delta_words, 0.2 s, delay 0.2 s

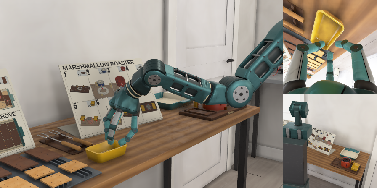R -87 339 985, -32 94 -14, 70 13 -70, 34, tips 0 -25 153, 22 13 152, -22 13 153. Base. Camera 408, 0 20 98, 100 0 0

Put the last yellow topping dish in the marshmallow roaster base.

R down 4 tipaway 0 close 1i500499500m500500500
